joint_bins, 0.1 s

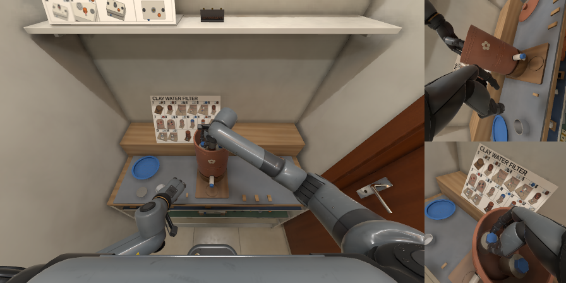R joints 38 24 -48 98 35 -72 53, 572 39 336, -22 24 -94, 96 24 -16, 10, tips 15 26 123, 25 61 125, 6 44 68, -13 41 60. L joints -17 55 -52 131 -34 -52 40, 365 165 253, 34 30 -89, -81 58 -11, 20, tips 17 -21 124, 26 -72 125, 6 -44 74, -13 -40 66. Torso joints 924. Base. Head 0 50. Camera 127 0 875, 64 0 -77, 0 -100 0

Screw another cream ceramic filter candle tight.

126 125 127 130 117 122 143 0 128 129 128 128 127 128 128 128 127 128 128 128 128 128 128 128 128 128 128 54 128 128 128 128 128 128 128 128 128 128 128 128 128 128 128 128 128 128
